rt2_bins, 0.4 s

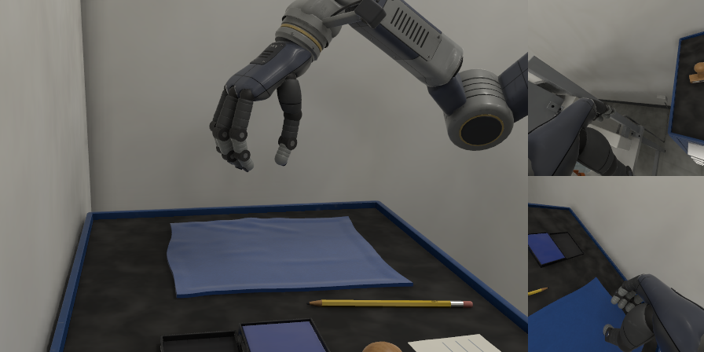R 435 -604 135, 0 1 -100, 92 -40 0, 35, tips 15 23 124, 21 73 125, 4 74 125, -12 75 122, -27 77 109. L 567 -59 213, 0 0 -100, -100 0 0, 96, tips 15 12 123, 21 -106 124, 4 -106 125, -13 -107 122, -28 -104 102. Camera 1091 -146 301, -80 -56 -23, -57 82 1

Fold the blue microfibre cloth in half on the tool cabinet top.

0 143 89 94 127 129 89 148 128 128 128 128 128 128 128 128 128 128 128 128 128 128 128 128 128 128 128 128 128 0 128 128 128 128 128 128 128 128 128 128 128 128 128 128 128
